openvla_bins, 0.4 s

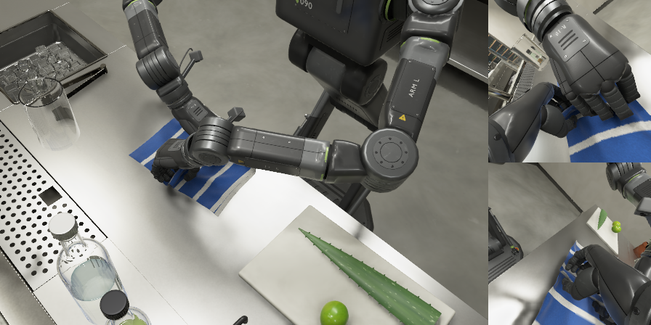R -80 -35 1120, 1 64 77, 83 42 -36, 19, tips 16 34 121, 21 66 124, 4 70 124, -13 68 122, -28 70 109. L -137 26 1070, -2 62 78, 83 45 -33, 18, tips 16 -34 121, 21 -66 124, 4 -69 124, -12 -68 122, -28 -70 109. Camera 862, 0 -63 -78

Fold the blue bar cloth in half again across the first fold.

131 130 128 128 128 128 26 128 130 128 128 125 129 128 125 128 128 126 128 128 126 128 131 130 127 128 128 128 25 128 126 128 128 131 128 128 131 128 128 130 128 128 132 128
